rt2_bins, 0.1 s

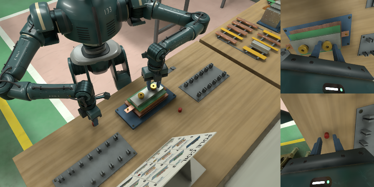R 418 -135 45, 0 0 -100, 94 33 0, 36. L 382 182 113, 0 0 -100, 7 100 0, 37. Base. Camera 968 -132 868, -58 24 -78, 37 93 1

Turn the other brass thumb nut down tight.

0 128 128 128 128 128 128 172 128 128 128 128 128 173 169 128 128 128
